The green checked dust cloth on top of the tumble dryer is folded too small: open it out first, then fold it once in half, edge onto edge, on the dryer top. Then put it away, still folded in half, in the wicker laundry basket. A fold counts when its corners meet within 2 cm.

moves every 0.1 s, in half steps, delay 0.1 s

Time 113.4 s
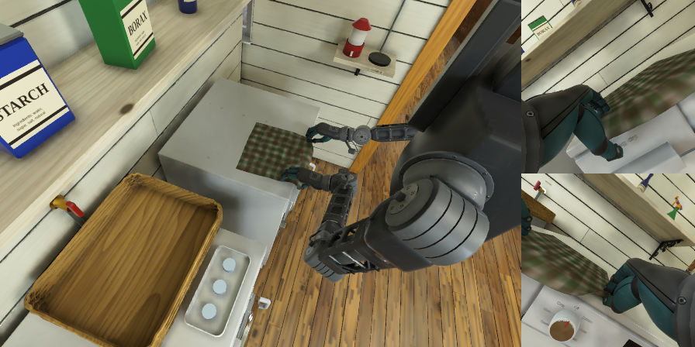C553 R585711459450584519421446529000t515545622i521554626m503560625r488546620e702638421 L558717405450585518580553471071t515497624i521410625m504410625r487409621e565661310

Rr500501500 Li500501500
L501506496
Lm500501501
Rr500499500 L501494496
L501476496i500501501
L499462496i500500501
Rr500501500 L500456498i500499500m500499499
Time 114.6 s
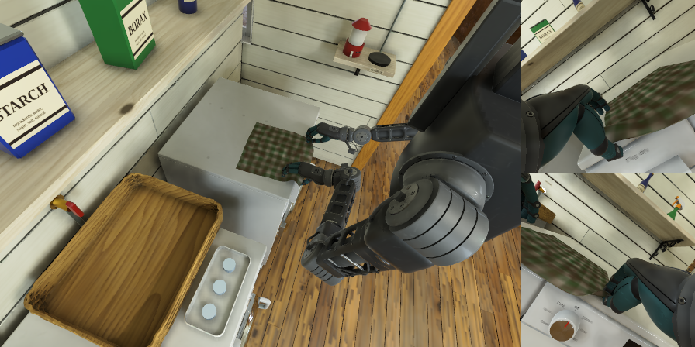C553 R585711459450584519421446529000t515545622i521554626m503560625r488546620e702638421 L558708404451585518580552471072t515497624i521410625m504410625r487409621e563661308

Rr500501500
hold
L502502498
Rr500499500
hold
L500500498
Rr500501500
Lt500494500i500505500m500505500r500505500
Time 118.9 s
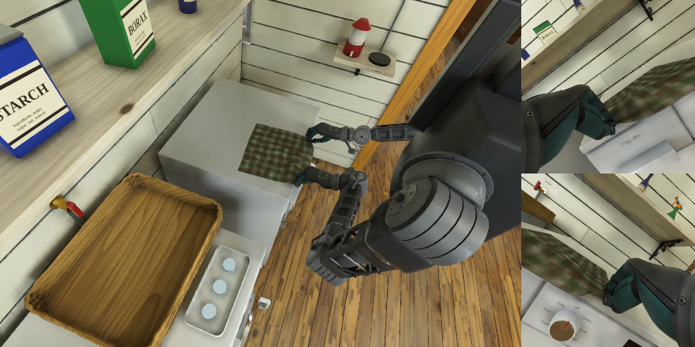C553 R585711459450584519421446529000t515545622i521554626m503560625r488546620e702639421 L564711402451585518580552471000t514461625i522451625m503451625r487453622e566662308

Rr500499500
Rr500499499
hold
R496498499495500493500r500501500 L496490501497500495500
R485482501492498488500r500499500 L487474503496500491500
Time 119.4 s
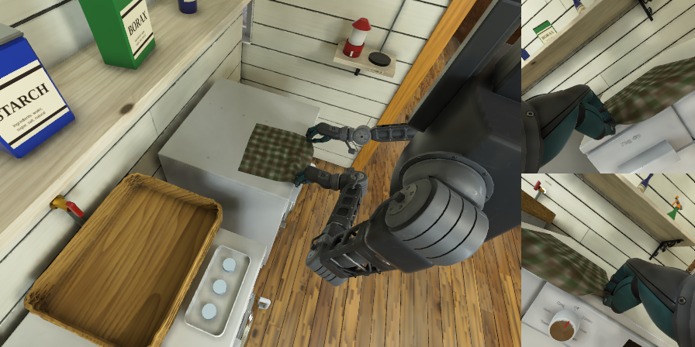C553 R585711459451585518420448529000t515545622i521554626m503560625r488546620e702639420 L564710402452586517581551470000t515461625i522451625m506450625r487453622e566662308

R475466503491498484500m501487495r500499500 L476460505495498487500
R468456507494498482500 L472456506493498484500
R457450511492498480500r500501500 L461454510492498480500
R445448517491496476500 L450452514491498476500e469492501
R432448522490496471500 L438450519490496471500e465490509
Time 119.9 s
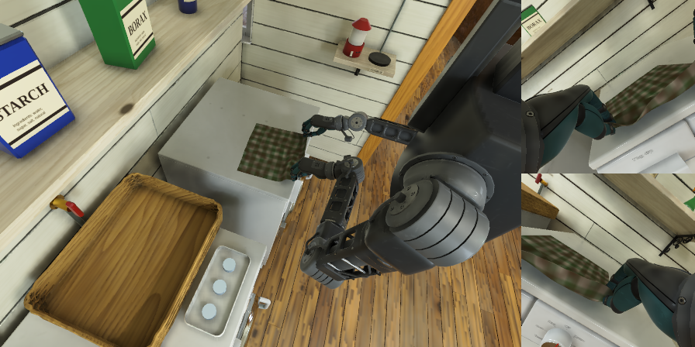C553 R576701461466593511412464530000t515545622i521553625m503557625r488546620e689652404 L556699404466593512588536469000t515460625i522451625m506450625r487453622e560661306

R425452525490496469500r500499500 L432452522490496471500e466490515
R421462524489496467500r500499500 L427464523490496469500e471490518
R417476523489496467500 L424476522488496469500e473488521
R413486524491496467500r500501500 L421488524489496467500e474486527
R415496524491496467500 L422498522489496467500e473484529
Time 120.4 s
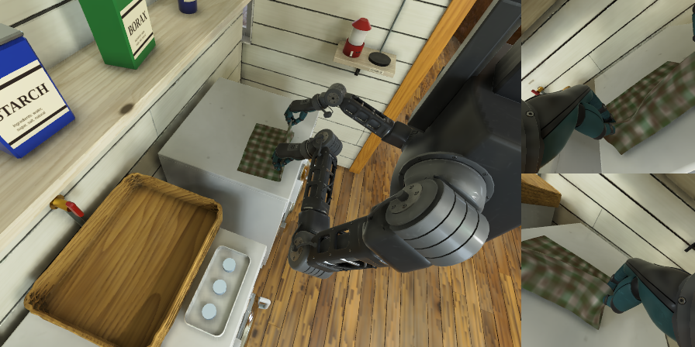C553 R556693467493600501405493530000t515546622i521553625m503557625r488546620e660661418 L539691409493600502595508470000t515460625i522451625m506450626r487453622e553658312

R424506522493496468500t505526486 L430510520490496469500
R433516518492496472500r500499500 L439518517491498474500
R441526516493496474500r500499500 L446526515493498476500
R444530514493496476500 L448532513493498476500
R444532514493498476500 L450534514493498476500
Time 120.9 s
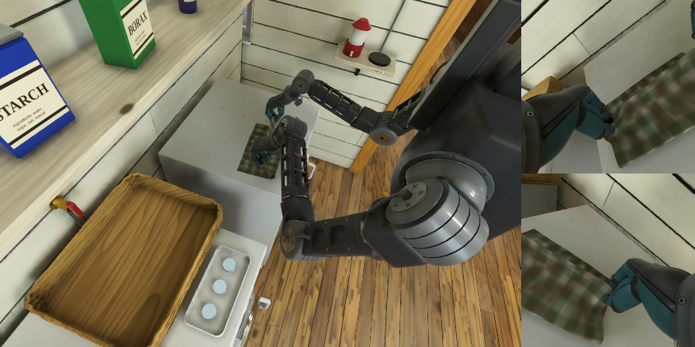C553 R540698471518598494405519526000t515547621i522554626m503557625r488546620e634656431 L524696413517598495595482473000t515460624i522451625m506450626r487453622e548654319

R444532514493498476500r500501500e416462539 L452534514493498476500
R461524512496498483500e443466537 L465524511496498483500
L485510505498498491500
R502504500500500498500r500499500
R505502497r500499500 L503502497
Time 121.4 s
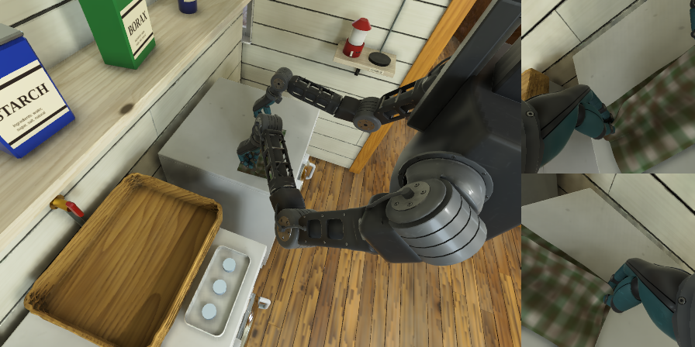C553 R533703473531595491408532524000t515548621i522554626m503558625r488546620e621650437 L517701415530595492592469475000t515459624i522451625m506450626r487453622e546651324

hold
hold
Rr500501500
R500500500 L500500500
hold
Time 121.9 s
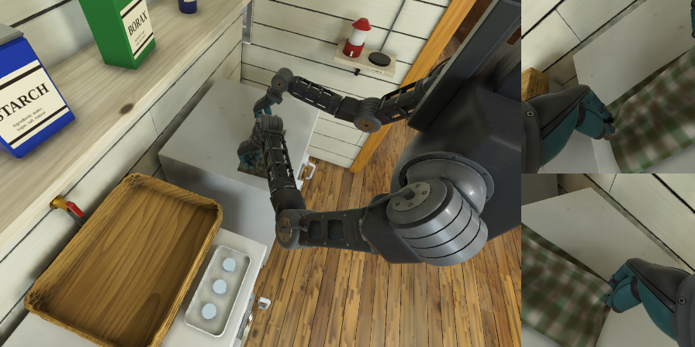C553 R533702473531595491408532524000t515548621i522554626m503558625r488546620e621650437 L517701415530595492592469476000t515459624i522451625m506450626r487453622e546652324

Rr500499500 L498500502
Rr500499500
hold
R498502502 L498502502
R494510507499500496500r500501500 L487512503499500496500
R490516510500500492500 L478520507498500491500
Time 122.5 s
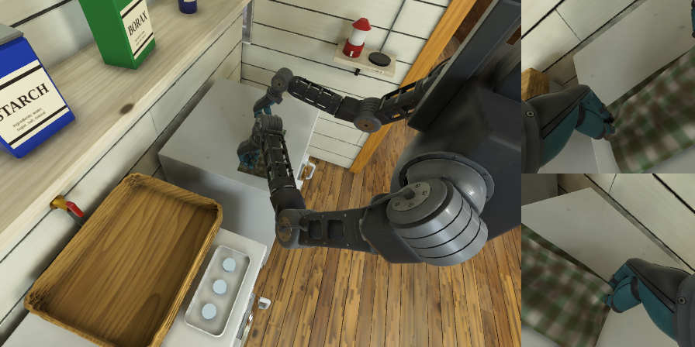C553 R533703474531595491408532524000t515548621i522554626m503558625r488545620e620650438 L517701416530595492592469475000t515459624i522451625m506450626r487453622e545651325

R485518511498500491500 L473524511498500489500
R487518512498500491500r500499500e474478517 L473524512498500489500
R489518512500500492500r500499500e475476521 L476528509498500491500
R491516512500502492500e478478518 L476522509497500493500e479478520
Rr500501500 L485514505499500496500e481484510
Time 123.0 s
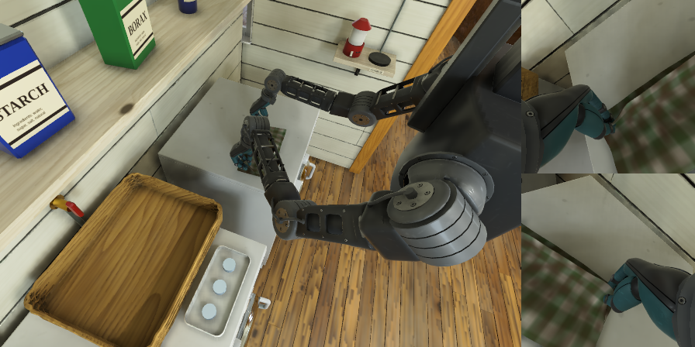C553 R530708476538592490411539524000t515548621i522554626m503558625r488545620e613644441 L510707418538592490589461476000t515459624i522451625m506450626r487453622e542647331

R498504502 L492504500
hold
Rr500499500
Rr500499500
hold
hold
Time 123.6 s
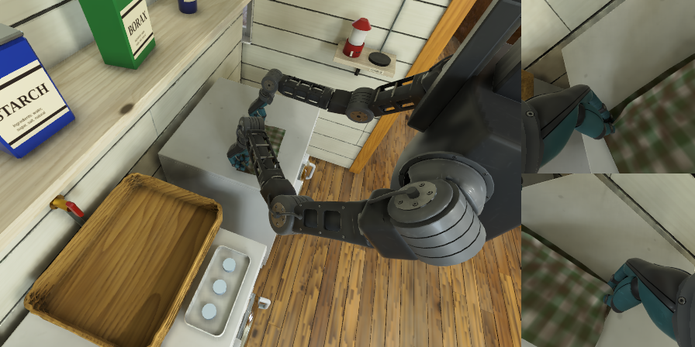C553 R529708477539591489412541524000t515548621i522554626m503557625r488546620e612644442 L509708418539591490588460476000t515459624i522451625m506449626r487453622e541646331

Rr500501500
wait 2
R502502498501500504500t504522488i498481491m501491496 L500500498499500504500t504467483i497520490m499511494r500498500
R502500498503498507500t502504498i499497498m501504500r499514504 L500500498501500506500t502486494i499502498m498496499r499491502
R502500500502498509500t501473504i500522501m501521501r498534504 L500500498502500509500t500519501i500472503m498477501r498467502
R500500502502500511500t501459504i500534500m501527501r499537502 L498498498502500511500t500535501i500464501m498459500r499460500
R498500502502500511500t501454502i500532499m500528500r501531498 L498496502502500511500t500542501i499464499m499466499r500472499
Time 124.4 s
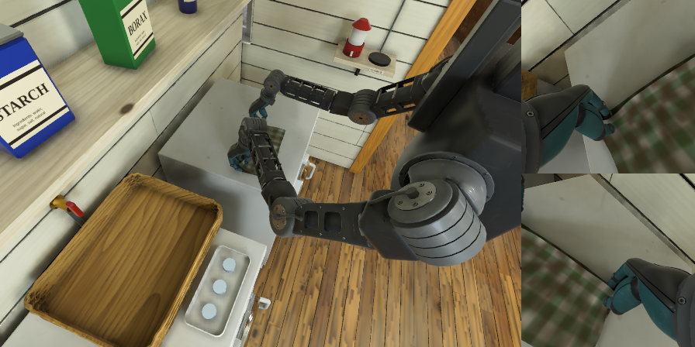C553 R529708477534594491409535524032t515527625i521573627m504575626r486576624e616646441 L509708418534594491590465476026t515473625i522433627m505429627r485425624e541647329

R496498501502500511500t500474499 L498502500502500509500t500526499i499471497m499477498r502489498
R494498501502500511500 L494506499502500511500t500510499i499477496m499485498r502493498
R489498502503500513500t500499500 L490508500501500513500i499481495m499489498
R485498503505500515500 L487508501503500515500
R485498503504500517500 L485504503503500515500i500492498m500497500
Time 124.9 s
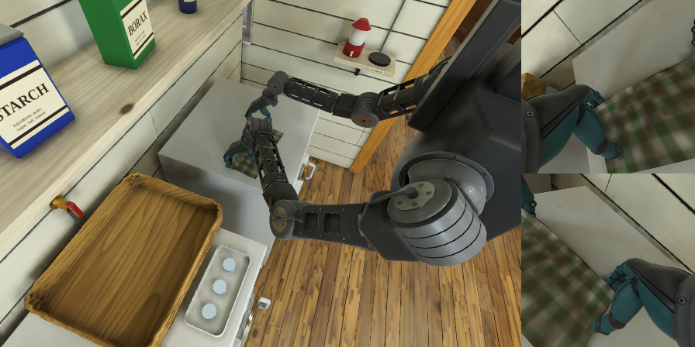C553 R526708478524597494406524525075t515502624i521592625m504591625r488592622e619648440 L506707419523597493594476475081t515498625i520400622m503403623r488408621e542648328

R487492501504500517500 L485494503505500515500i501501501m500499501
R489482502505500515500 L489484504505500513500i501509503m500501501
R500468500505502515500 L500468500505502513500i501510503m500505501
R515458495503504513500 L515456495503504513500i500507502m501506501
R539462490501504506500 L540460486502504509500
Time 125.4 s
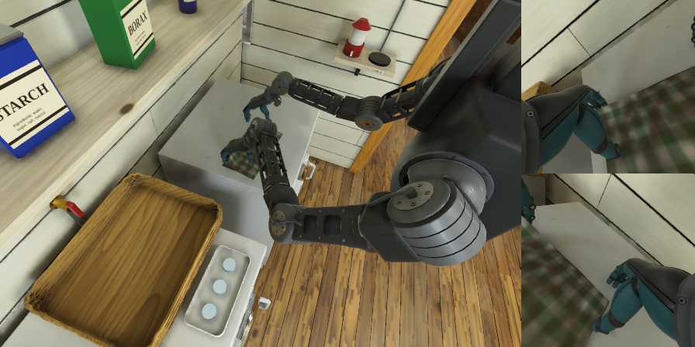C553 R525702478510599498404510527074t515502625i521592625m504591625r488592622e625651439 L505702419510599497596489473076t515498625i521407625m504406625r488408621e541649324

R557474484500504500500 L560474480500504502500i500502501
R570488478498506498500 L573486477498506498500m500501500e515518470
R576496478498506498500 L581494475499506496500e519518469
R579500476498504498500 L582498473e523520470
R579500476498504498500 L584498473498504498500
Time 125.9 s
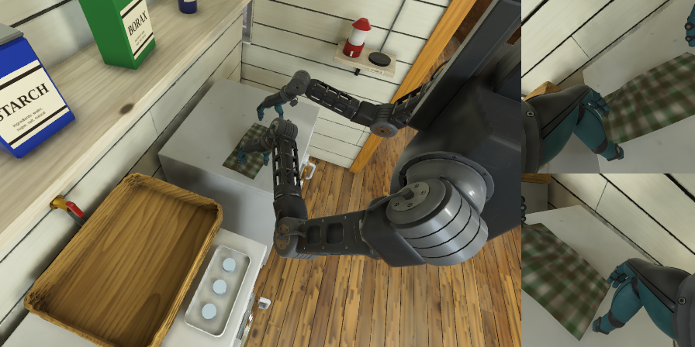C553 R542698473510599497405510531074t515502625i521592625m504591625r488592622e643655436 L523698413510599497595489469074t515498625i521409626m504408625r488408621e546654316

R581500477498506498500 L584496473498506498500
R574500479498506498500 L577496474
R548500486 L550498484498502498500
L518500494
hold
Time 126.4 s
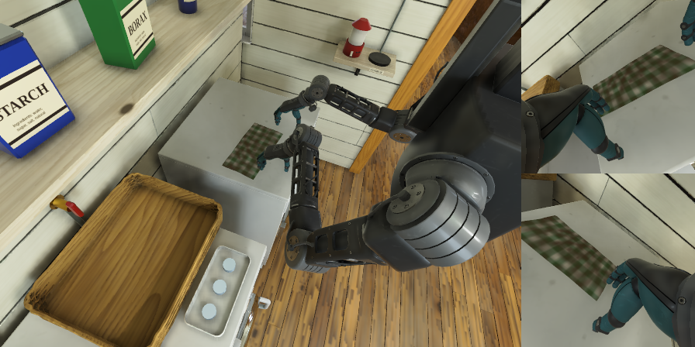C553 R557697468511599496407512534074t515502625i521592625m504591625r488592622e657657432 L538697409511599495593488466074t515498625i521409626m504408625r488408621e551657312

hold
hold
hold
R500502498 L500500502
L502500502
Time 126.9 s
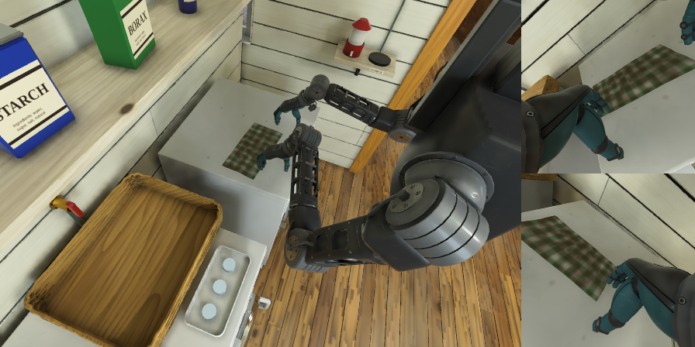C553 R556697469511599496407512534074t515502625i521592625m504591625r488592622e657657432 L538697409512599495593488467074t515498625i521409626m504408625r488408621e551657312

hold
hold
hold
R490508490500506498500 L467510501500508500500
R478516481500512498500 L436518500502514500500
R471520475500516500500 L418522499502516500500
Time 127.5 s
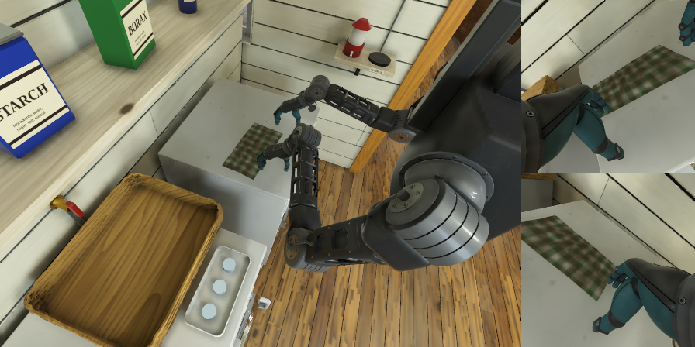C553 R556699467512599496408513536074t515502625i521592625m504591625r488592622e655658431 L534698409511599495592488463074t515498625i521409626m504409625r488408621e548656311

R474520478500516500500 L431522499502514500500e462486486
R487524487500510500500 L454524502500510498500
R492526492 L473526500500504500500
R497526497 L490526500
R500524500 L500526500
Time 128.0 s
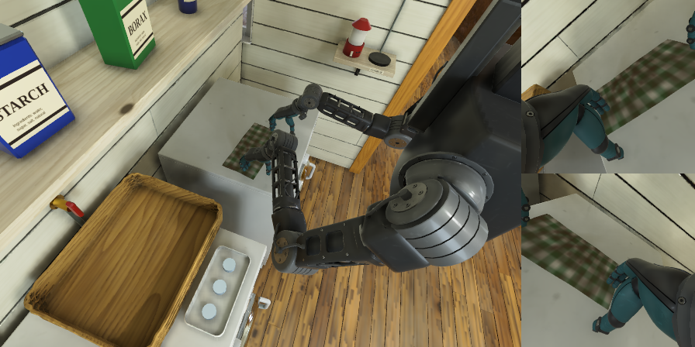C553 R551704463511599494411513544074t515502625i521592625m504591625r488592622e651659427 L521704409511599495589488455074t515498625i521409626m504409625r488408621e543654309

R500516500 L502516500
hold
L500500500
hold
hold
hold
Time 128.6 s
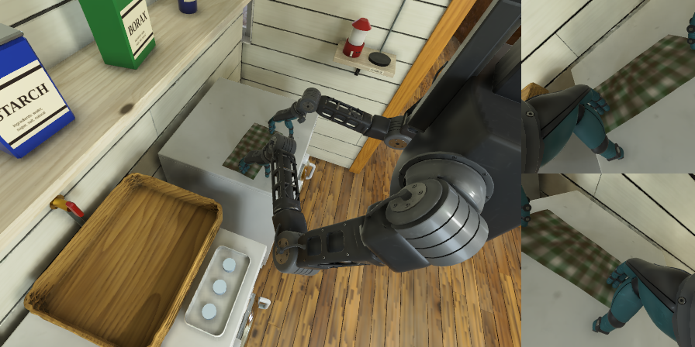C553 R551707463511599495411513544074t515502625i521592625m504591625r488592622e651659426 L521707409511599495589488456074t515498625i521409626m504409625r488408621e544655309

R500502500
L500502500
R502504498 L500504500
R502504500 L500506500
R500506500
R500504500 L502504500
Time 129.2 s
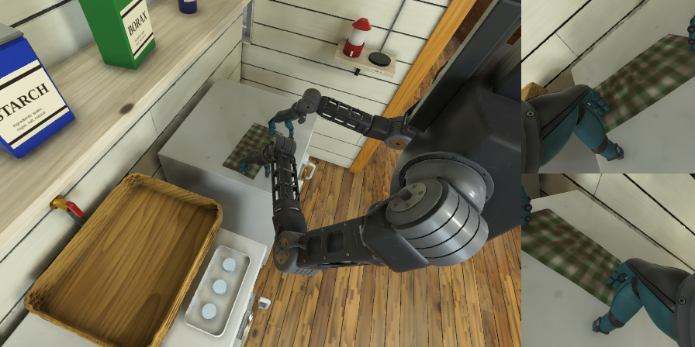C553 R551708463511599495411513544074t515502625i521592625m504591625r488592622e652659426 L521708409511599495589488456074t515498625i521409626m504409625r488408621e544655309

R500504500 L502506500
R500504500
R500504500
Li500499500
L500504498m500500501
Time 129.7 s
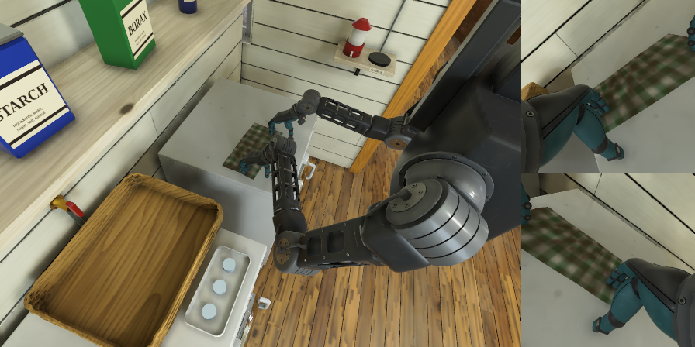C553 R551709463511599495411513544074t515502625i521592625m504591625r488592622e652659426 L521708409510599495589489456074t515498625i521409626m504409625r488408621e544655309

hold
hold
Li501499499
hold
Lm500499500
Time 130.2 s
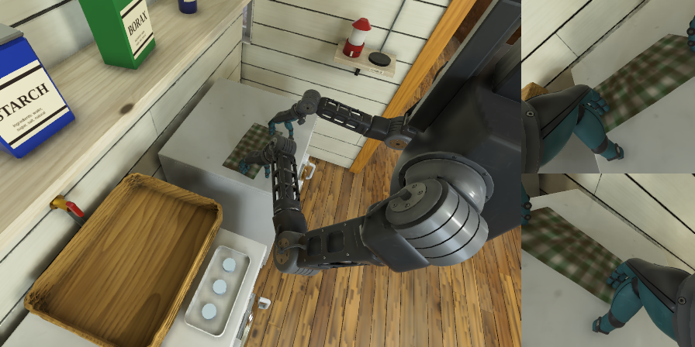C553 R551709463511599495411512544074t515502625i521592625m504591625r488592622e652660426 L521708409510599495589489456074t515498625i521409625m504409625r488408621e544655309

R502502500m501500500
Li500500501
R502504500
R500506498 Lm500499501
hold
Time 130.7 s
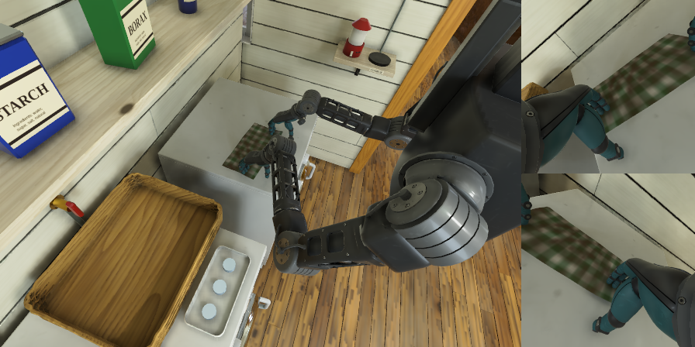C553 R551709463511599495411512544074t515502625i521592625m505591625r488592622e652659426 L521708409510599495589489456074t515498625i521409626m504409625r488408621e544655309

Rm500501500 Li499500500
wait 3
R509504498i500500501 L511504496i500500499m500498500
R521504496498498498500m499501501 L526504495498498498500
R538504496498496498500 L547502492499496496500
R552504497498494498500 L564502489499494496500
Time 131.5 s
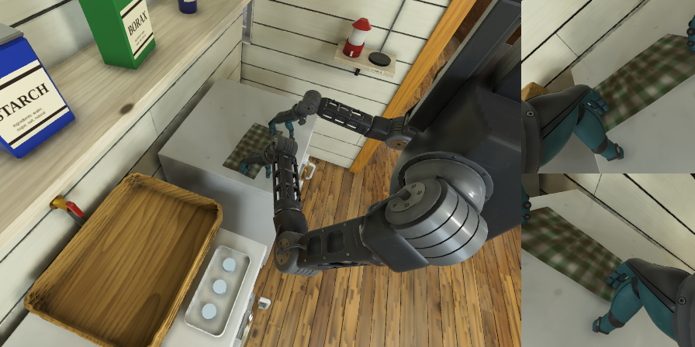C553 R553709463511599495411512543075t515502625i521593626m504592625r488592622e655659426 L524708409510599495589488456075t515498625i521409625m504407625r488408621e546656309

R560504497498494498500i500498500 L576500488498494498500i500500501m501501501
R564502496498492498500m500499500 L583500487498492500500m501502501
R566502496498492498500 L585498486500492500500
R568502497498492498500 L585498486500492500500m500502500
R564500498500494500500m500499500 L579496486500492500500
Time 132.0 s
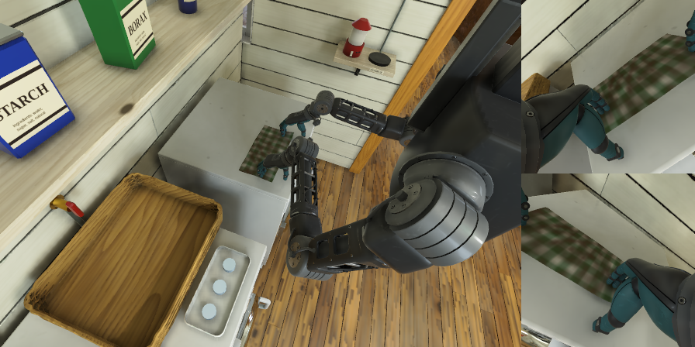C553 R568709462512599495408512538074t515502625i521591626m504592625r488592622e670656426 L543708406512599496592487462075t515498625i521409626m505408626r488408621e556660307

R558500498500494500500 L572496489500494500500
R546504496503496507500 L559502490503496507500
R532508495506498520500 L539512490506498520500
R524514491510500531500 L526518491512498531500
R522518493513500534500i500501500 L523520491513500534500
